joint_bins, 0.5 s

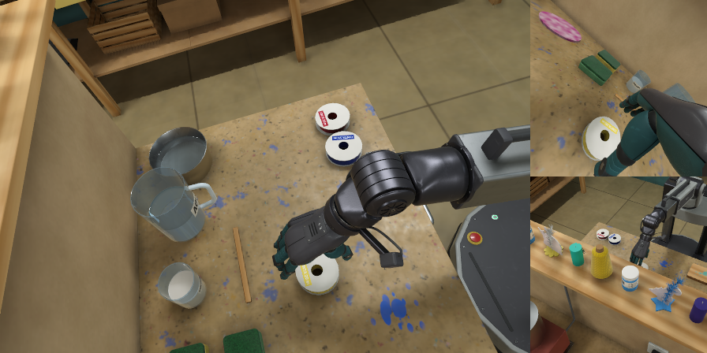R joints 2 101 123 1 -64 -2, 752 -8 68, 0 -1 -100, 100 0 0, 93, tips 15 -10 122, 21 104 119, 4 105 123, -13 105 120, -28 102 98. Torso joints 505. Camera 764 205 712, 5 -54 -84, -96 20 -18

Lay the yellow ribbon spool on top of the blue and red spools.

127 128 129 127 128 129 255 128 128 128 128 128 128 128 128 128 128 128 128 128 128 128 128
